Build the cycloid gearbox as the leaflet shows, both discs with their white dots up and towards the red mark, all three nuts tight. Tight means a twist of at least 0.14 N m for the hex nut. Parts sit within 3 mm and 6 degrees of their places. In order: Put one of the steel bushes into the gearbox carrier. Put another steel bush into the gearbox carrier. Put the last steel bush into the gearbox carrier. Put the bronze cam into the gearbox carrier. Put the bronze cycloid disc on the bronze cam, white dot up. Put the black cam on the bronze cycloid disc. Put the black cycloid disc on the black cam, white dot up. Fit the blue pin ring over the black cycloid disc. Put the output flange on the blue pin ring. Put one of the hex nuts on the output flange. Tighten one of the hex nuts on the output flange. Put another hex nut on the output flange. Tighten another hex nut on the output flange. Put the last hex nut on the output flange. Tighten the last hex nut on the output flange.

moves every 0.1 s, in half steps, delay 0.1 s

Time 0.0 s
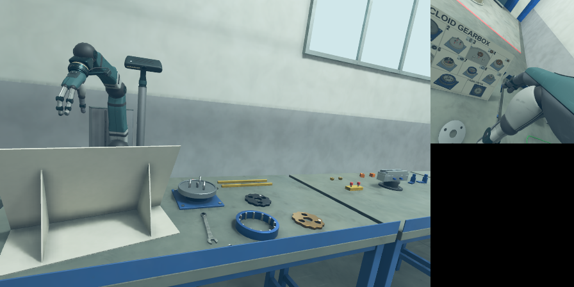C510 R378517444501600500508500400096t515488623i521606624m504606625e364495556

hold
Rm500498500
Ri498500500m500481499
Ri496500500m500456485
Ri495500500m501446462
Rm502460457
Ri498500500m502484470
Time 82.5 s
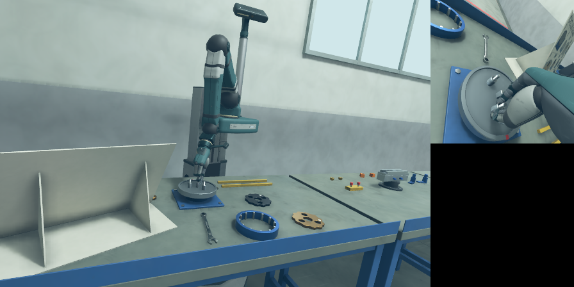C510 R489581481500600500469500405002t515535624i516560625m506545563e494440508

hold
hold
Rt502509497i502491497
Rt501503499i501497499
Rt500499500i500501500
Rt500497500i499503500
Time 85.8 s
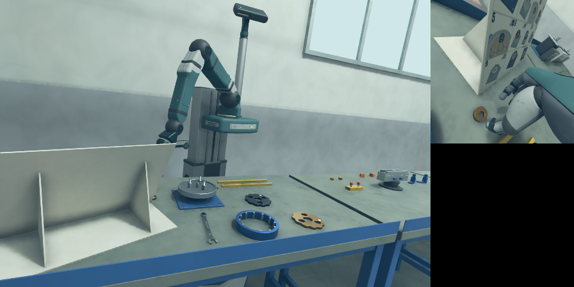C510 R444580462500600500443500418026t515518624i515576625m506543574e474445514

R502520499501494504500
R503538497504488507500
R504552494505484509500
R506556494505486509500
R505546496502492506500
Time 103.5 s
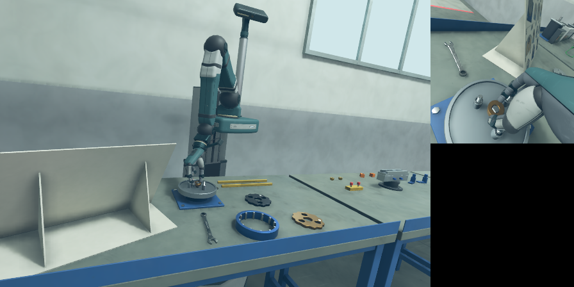C510 R486580472526595485432507427016t515524624i517565625m506545562e491441508

Rt501513497
R501516504
hold
hold
R501500504
R501482504
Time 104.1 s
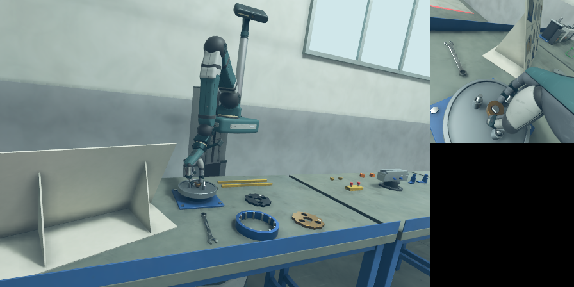C510 R486581472525596485432506427016t516523624i517563625m506545562e491442507

R501470504
R501464504
R501476504
hold
hold
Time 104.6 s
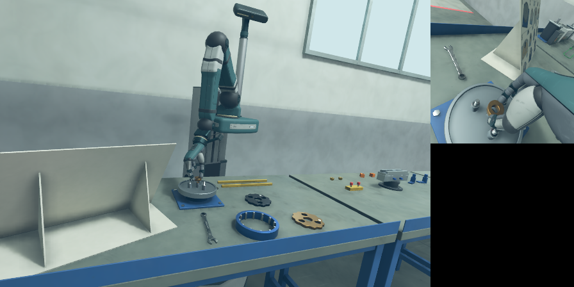C510 R486575473526596486431508428016t515524624i515565625m506545562e492436512

hold
hold
hold
R499504498496504499500
R500510500493506498500
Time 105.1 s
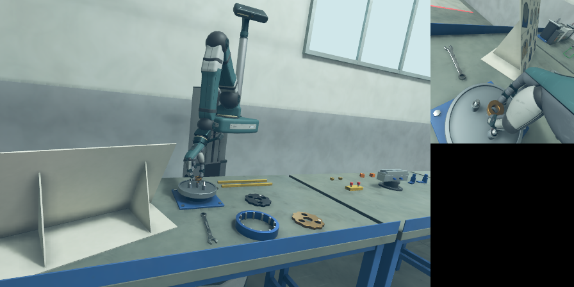C510 R486575473526595486431508428016t515524624i515565625m506545562e492436512

R500516500
R500520500
R500520500
R501518502
R501516502
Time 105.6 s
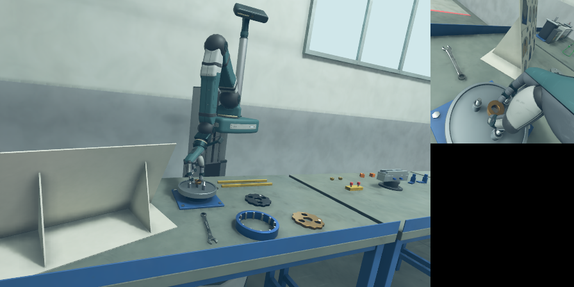C510 R486579472526595482430506429016t515524624i516565625m506545562e491440509

R499516503
R499518503
R499522503
hold
hold
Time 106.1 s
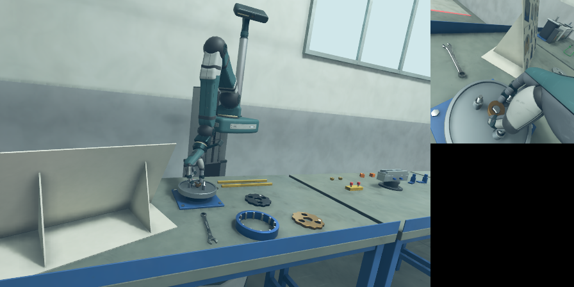C510 R486581472526595482430505429016t515523624i517564624m506545562e491443507

R501516504
hold
R501512504
R501498504
R501482504
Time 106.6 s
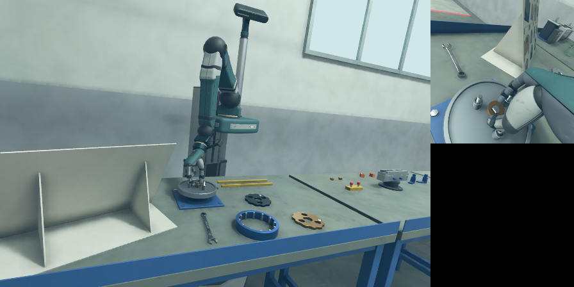C510 R486581472526595482430505429016t515523624i517564625m506545562e491443507

R501470504
R501464504
R501476502
Rt501510498i501491498
R499500498
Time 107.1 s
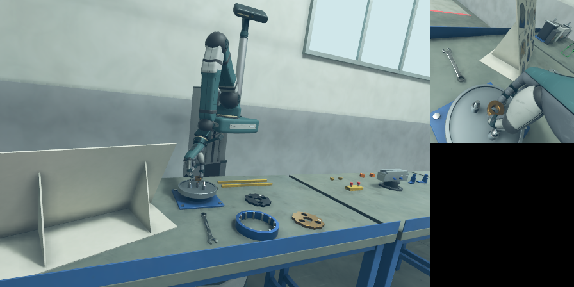C510 R486575473526595482429506429016t515524624i515565625m506545562e492437511

hold
R499496503
R496484506499504498500
R489474510499508498500
R468480523499514498500
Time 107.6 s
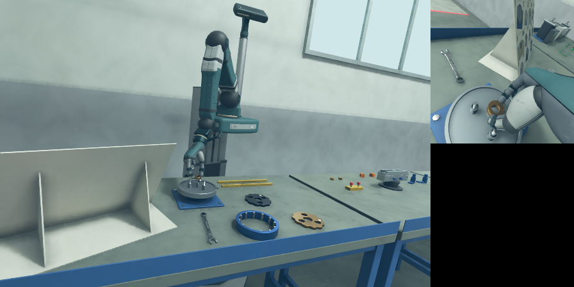C510 R485573473527595481428507431016t515524624i515566625m506545562e492435513

R453496537499520496500
R458518533499518496500
R472536522499512498500
R484542509
R495540504500502500500
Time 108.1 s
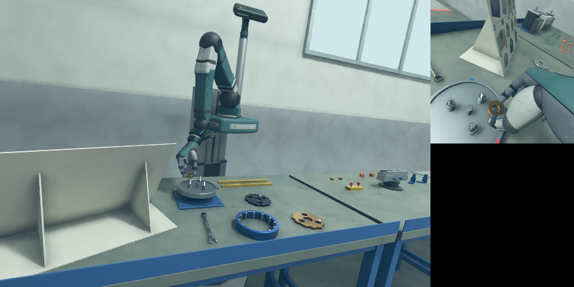C510 R476576480526594477419508441016t515524624i515566625m506545562e486436514

R499532503
R498524501
R498512501
hold
Rt500512498i502490497
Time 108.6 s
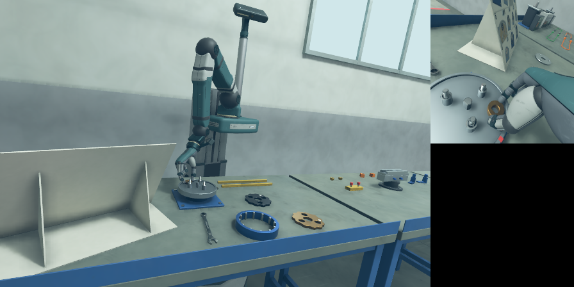C510 R476582480526594477419508442016t515524624i516565625m506545562e482444510

hold
Rt500509498i501492498
Rt501503499i500497499
Rt501499500i499501500
Rt501497500i500503500
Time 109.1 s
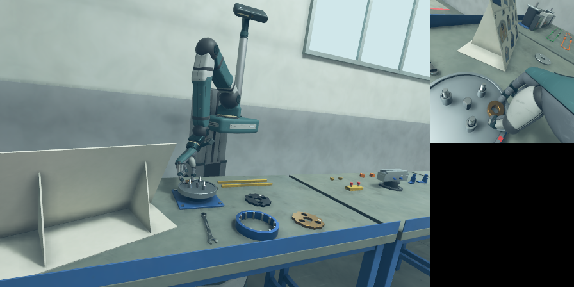C510 R476582480526594477419508442017t514523624i516565625m506545562e482444510

Rt501496500i500506501
Rt500495500i499509501m500499505
Rt500498500i499511501m500498507
Ri498511500m500499508
Ri499510500m500500506
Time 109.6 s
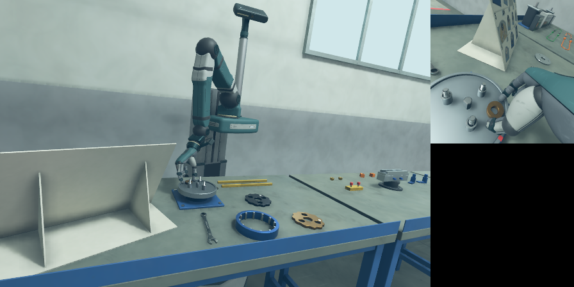C510 R476582480526594477419508442024t515518624i516571625m506543568e482444510

Ri499509500m500500505
Ri499509501
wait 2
R499502496i498509501
R499500496500500500500
R503502495499496504500
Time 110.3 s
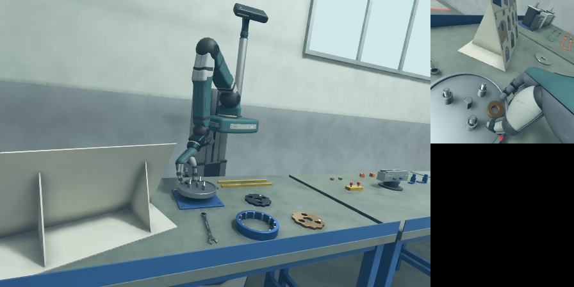C510 R476582480526594477419508442025t515518624i515574625m506543574e482444510

R506502492496490508500
R508502491497488509500
R508504491497488509500
Ri500502500
R504502499i500499500
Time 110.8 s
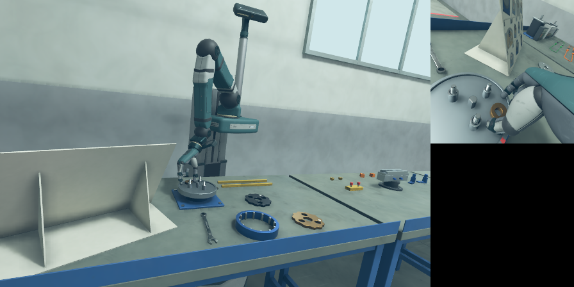C510 R477582479521595476424500435029t515518624i514581626m506543574e483445508

Ri501498500
Rt500504500
R502502499500498500500t501508499i502492499m500500498
R504502499503492503500t501512498i501488498m500500497
R506500498506488506500t501510498i501488498m500500497
R504500499506492504500t500493501i500501501m500500502
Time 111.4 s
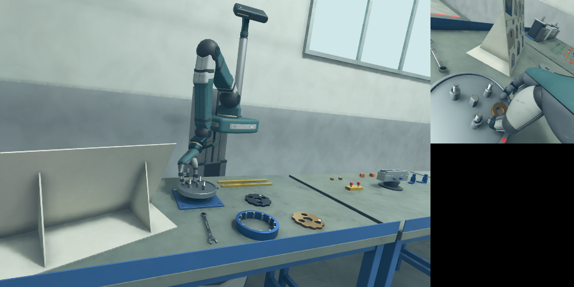C510 R478583479520595478426500433018t516525624i516574625m507543572e484446508

Rt499490502
Rt499491501i499506501
Rt499494500
R500500500t499501500i499499500
R497500499t500505500i500495500
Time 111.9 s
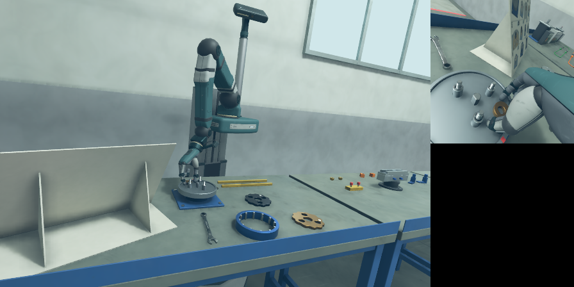C510 R478583479519596481429500430025t515519624i515575625m507543574e484445508

R495500497
Rt500505500i500494500
Rt500504500i500495500
Rt500504500i500494500
Rt500504500i500494500
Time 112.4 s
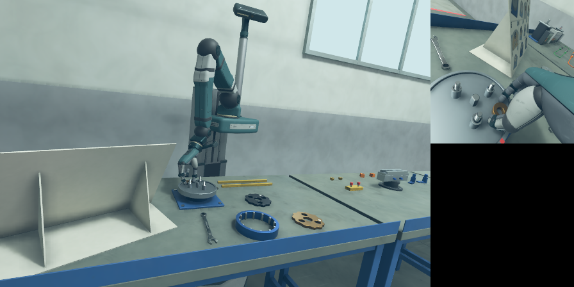C510 R478582479519596481429500430016t515525624i515568626m507543574e484445508

Rt500500499i500498500
Rt500504499i501494498m500500499
Rt501509498i502490497m500500497
Rt501512497i502489496
Ri501490497m500500497
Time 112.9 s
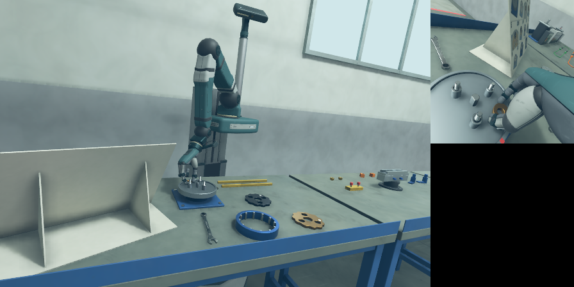C510 R478582479519596481428500430012t515526624i516564625m507543573e484445508

Rt501512497m500500497
Rm500500497
Rm500500497
Rm500500497
R500486500
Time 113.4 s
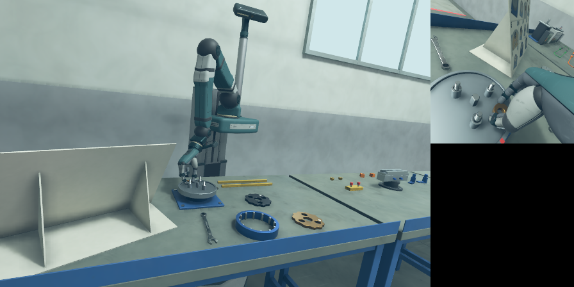C510 R478583479519596481428500430011t516527624i515564625m507543568e484445508

R500466500m500500497
R506452498t500506499
R512450492499500498500i500497500m500501498
R523466482498498494500t499492503i499508503m500501501
R525486479t499497503i499504503m499500510
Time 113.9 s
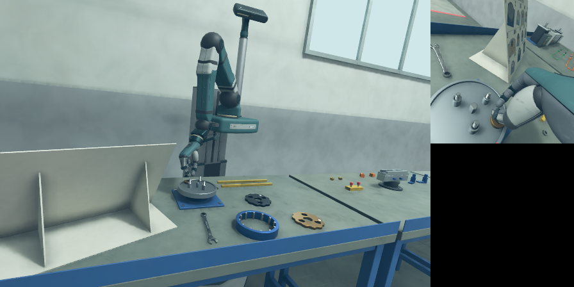C510 R479573478520596480429500430000t516537622i517554623m507544564e488436514

R513498487t499500502i500501502
R505500496t499505500i500496500
Rt500506500i501495500
R500500500t500505500i500495500
Rt500504500i500495500
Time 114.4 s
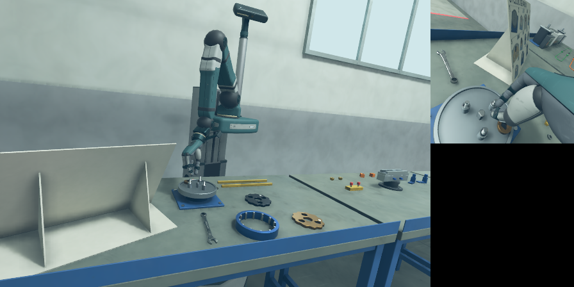C510 R482572475522595480429502429000t515536624i516557625m506544574e491434514

R498500501501498502500t500489500i499508500
R494502506504492507500t500481500i499520500
R489506512507484515500t500481500
R486508515508478518500i500514500
R484508516511476520500i500506499
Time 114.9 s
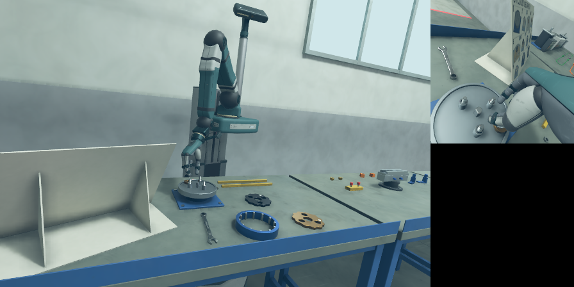C510 R481572477518597484434500425018t515524625i515570626m506544574e490434514

R485508518513476519500
R488510515509480516500
R494512506t500499500
R498514501501498502500
R500516500
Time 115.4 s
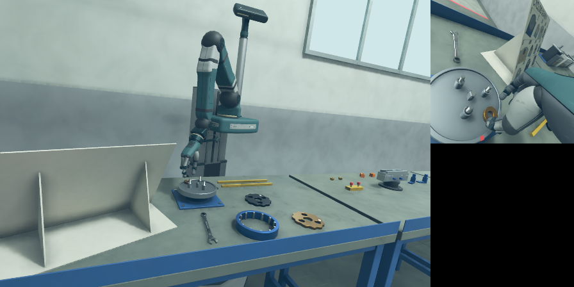C510 R477575480505600494449497414025t515519625i516575625m506544574e488436514

R500516500
R500516500
R500516500
R501516502
R500514500
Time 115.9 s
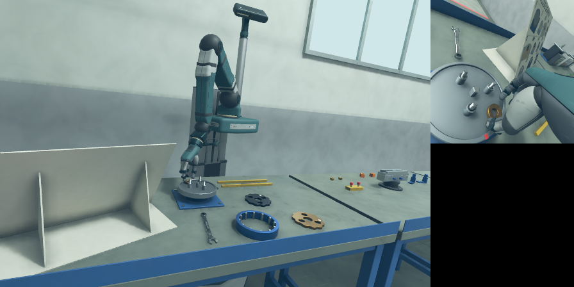C510 R477580480505600494449497414026t515518625i516575625m506544574e486440511

R500512500
R500508500
hold
hold
R500502500t500504500i499497501
R502504499t500506500i499496501
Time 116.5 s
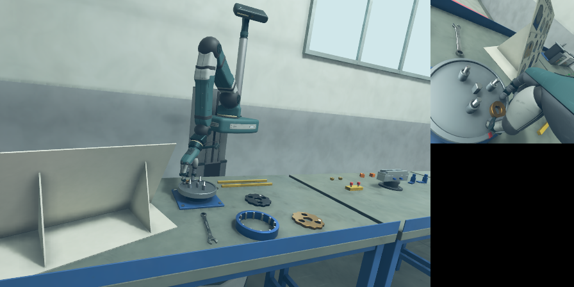C510 R477582480505600494449497414026t515518625i516575625m506544574e485443509

Ri500495500
Rt500506500i500494500
Rt501505499i501494499
R499504498497502499500t501509498i501490498m500500497
R497504499492518490500t500502500i500499500m500500501
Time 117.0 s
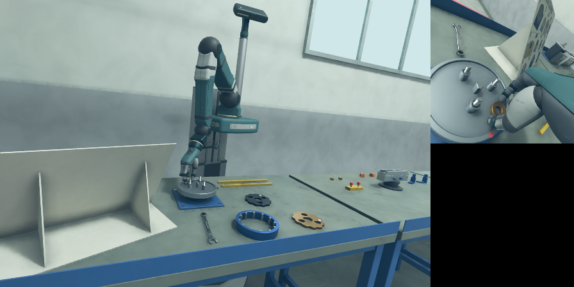C510 R477582480505600494449497414016t515524624i516568625m506544574e485443509

R496504501482536478500i499500500m500500501
R497504503473550471500t501504499i500496499m500500501
R499506504468552468500t503505499i501492498m500500497
R499506503479530482500t503503500i501495499
R501504502495506497500i500495499m500500497
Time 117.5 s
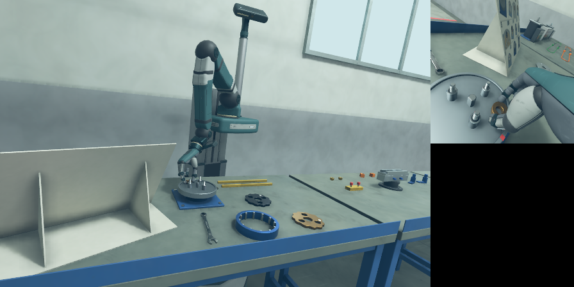C510 R477582480521593470422498438014t515526624i516567625m506543572e483447507

R500504500504494505500t500503499i500495499m500500497
R499504498506490506500t500503499m500500497
Rt499502499i501496499
Rt498503500
Rt498504499i500495499
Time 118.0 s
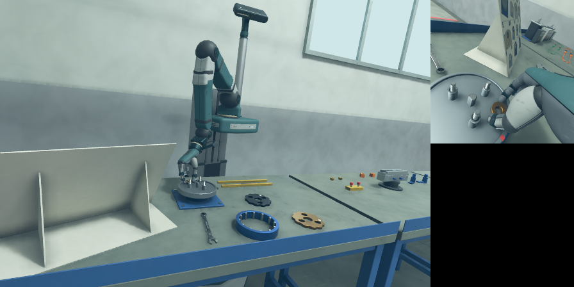C510 R477583480519594473424497435014t517525624i515567625m506544568e483447507

Rt498507499i500493499m500501499
Rt498508498i501491498m500501498
Rt498510498i501490497m500500497
Rm500500497
hold
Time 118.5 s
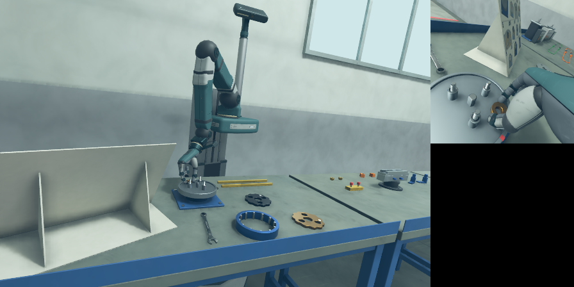C510 R477582480519594473424497435014t516526624i515566625m506544565e483447507

Ri502491498m500501498
hold
hold
R501494502
R501482502
